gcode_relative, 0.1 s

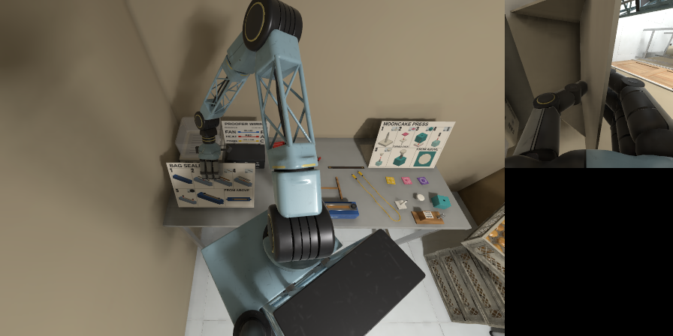R 537 68 234, -42 27 -87, -73 46 50, 0, tips 0 -13 175, 30 7 178, 0 8 177, -30 8 177. Base. Head -32 57. Camera 0 167 1096, 46 -28 -84, -52 -85 0

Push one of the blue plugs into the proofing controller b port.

G91 G1 X-5.8 Y3.9 Z0.8
